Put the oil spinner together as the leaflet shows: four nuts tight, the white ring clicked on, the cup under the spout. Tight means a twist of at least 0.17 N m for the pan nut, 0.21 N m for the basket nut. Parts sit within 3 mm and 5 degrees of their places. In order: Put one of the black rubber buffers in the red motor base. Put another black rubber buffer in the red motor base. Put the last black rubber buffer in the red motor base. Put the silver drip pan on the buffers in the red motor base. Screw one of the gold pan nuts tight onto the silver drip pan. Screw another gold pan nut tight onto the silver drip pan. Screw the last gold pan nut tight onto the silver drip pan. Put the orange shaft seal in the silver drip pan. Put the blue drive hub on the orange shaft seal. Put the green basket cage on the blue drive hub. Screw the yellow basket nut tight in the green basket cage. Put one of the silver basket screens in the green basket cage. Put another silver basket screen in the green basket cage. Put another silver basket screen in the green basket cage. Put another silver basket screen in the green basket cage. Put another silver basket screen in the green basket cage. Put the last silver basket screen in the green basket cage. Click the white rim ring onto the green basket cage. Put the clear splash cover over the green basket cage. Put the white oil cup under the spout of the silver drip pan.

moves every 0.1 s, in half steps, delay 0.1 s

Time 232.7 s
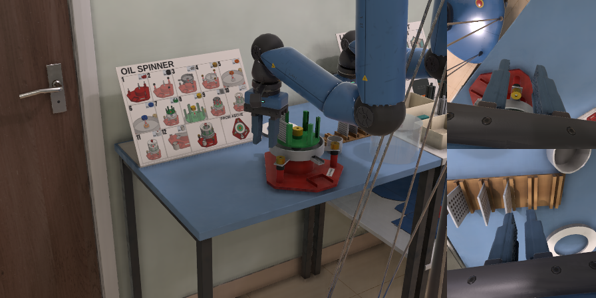C524 R592664677492599510418499443015e638600602 L524643573500600500414500551032e575599513

R507504507
R500500502502502500500
hold
hold
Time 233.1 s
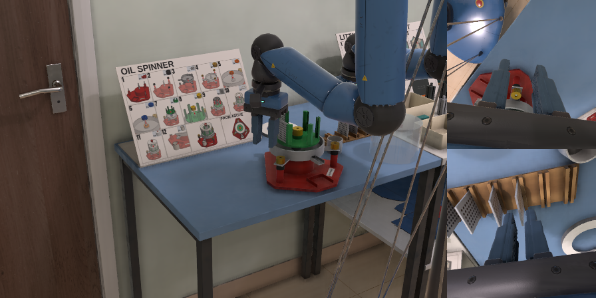C524 R594666679493599512413500452015e638600603 L524643573500600500414500551032e575599513

R500508500
R500518500
R500528498
R500534498
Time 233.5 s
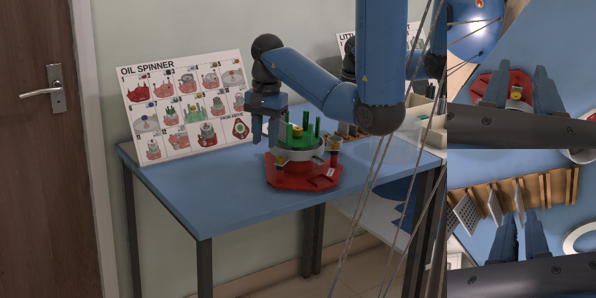C524 R594668679493599512413500452015e638600603 L524643573500600500414500551032e575599513

R500530498
R500522498
R500512500
hold
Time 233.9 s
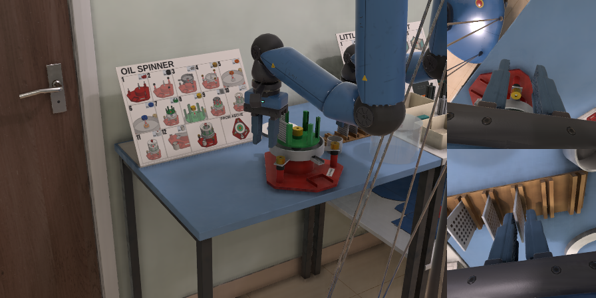C524 R594674679493599512413500451015e637600603 L524643573500600500414500551032e575599513

hold
R500498498500500500485
hold
R502500500
hold
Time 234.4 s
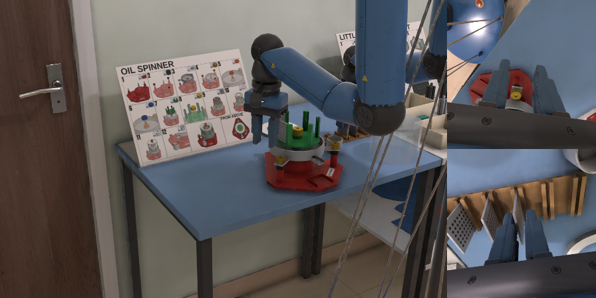C524 R594675678493599512413500451015e637600603 L524643573500600500414500551032e575599513

R500500500
hold
hold
hold
R500484500
